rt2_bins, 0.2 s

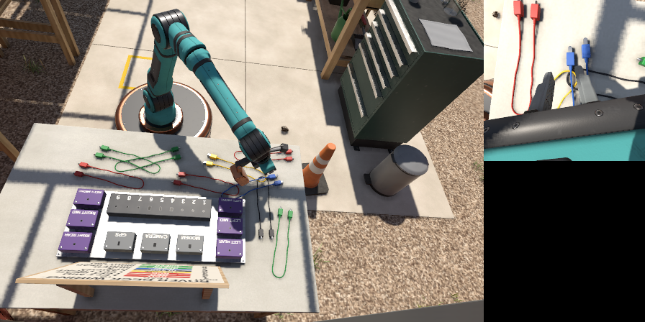R 550 611 935, -25 38 -89, 84 54 -1, 32. Camera 1151 457 1889, -53 4 -85, -15 98 14

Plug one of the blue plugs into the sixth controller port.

0 129 134 113 129 129 123 181
